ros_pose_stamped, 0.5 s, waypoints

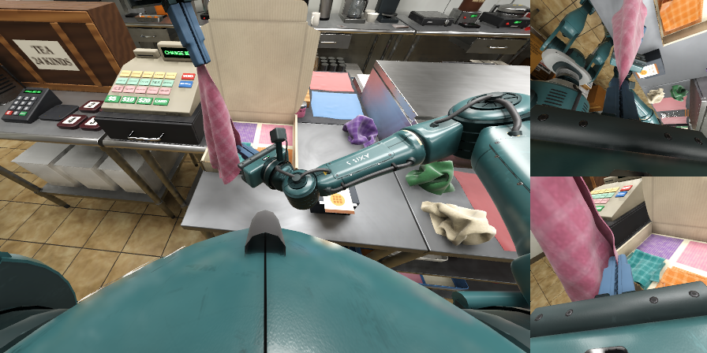R 449 61 172, 76 62 -21, 63 -77 0, 2. L 434 106 391, -31 -30 -90, 70 -72 0, 2. Base. Head 0 52. Camera 104 0 497, 62 0 -79, 0 -100 0
right_pose: {position: {x: 0.4494, y: 0.0608, z: 0.1723}, orientation: {x: -0.732, y: -0.261, z: -0.593, w: 0.212}}
right_gripper: {position: 0.0019}
left_pose: {position: {x: 0.4338, y: 0.1062, z: 0.3909}, orientation: {x: 0.904, y: 0.368, z: -0.204, w: 0.082}}
left_gripper: {position: 0.0018}
base: {forward: 0.0000, left: 0.0000, turn_left: 0.000}
head: {pan: 0.001, tilt: 0.908}

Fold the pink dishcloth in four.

right_pose: {position: {x: 0.4372, y: 0.0518, z: 0.1870}, orientation: {x: -0.725, y: -0.305, z: -0.570, w: 0.239}}
right_gripper: {position: 0.0000}
left_pose: {position: {x: 0.4315, y: 0.1170, z: 0.3892}, orientation: {x: 0.956, y: 0.221, z: -0.188, w: 0.046}}
left_gripper: {position: 0.0000}
base: {forward: -0.0002, left: 0.0000, turn_left: 0.000}
head: {pan: -0.002, tilt: 0.906}
